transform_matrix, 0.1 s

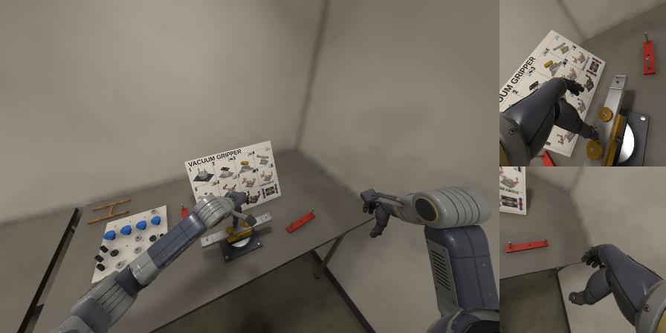R 392 -391 240, 0 0 -100, 92 -39 0, 72, tips 15 3 124, 21 91 125, 4 90 125, -13 91 121, -28 91 109. L 526 2 135, 16 -7 -98, -89 41 -17, 90, tips 15 6 125, 24 -99 126, 6 -99 126, -10 -40 66, -22 -39 59. Base. Camera 120 -7 679, 79 -5 -61, -7 -100 0
right matrix: 0.389 0.921 -0.002 0.392 0.921 -0.389 0.000 -0.391 -0.001 -0.002 -1.000 0.240; gripper: 0.072; thumb: 0.015 0.003 0.124; index: 0.021 0.091 0.125; middle: 0.004 0.090 0.125; ring: -0.013 0.091 0.121; little: -0.028 0.091 0.109
left matrix: -0.420 -0.893 0.160 0.526 -0.908 0.414 -0.069 0.002 -0.005 -0.174 -0.985 0.135; gripper: 0.090; thumb: 0.015 0.006 0.125; index: 0.024 -0.099 0.126; middle: 0.006 -0.099 0.126; ring: -0.010 -0.040 0.066; little: -0.022 -0.039 0.059
base: 0.000 0.000 0.000

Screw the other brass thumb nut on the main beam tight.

right matrix: 0.389 0.921 -0.002 0.392 0.921 -0.389 -0.001 -0.391 -0.002 -0.001 -1.000 0.240; index: 0.021 0.090 0.125; little: -0.028 0.093 0.108
left matrix: -0.420 -0.899 0.126 0.513 -0.907 0.417 -0.053 0.011 -0.005 -0.136 -0.991 0.134; gripper: 0.076; thumb: 0.015 -0.002 0.125; index: 0.024 -0.090 0.126; middle: 0.006 -0.089 0.126; little: -0.021 -0.039 0.059
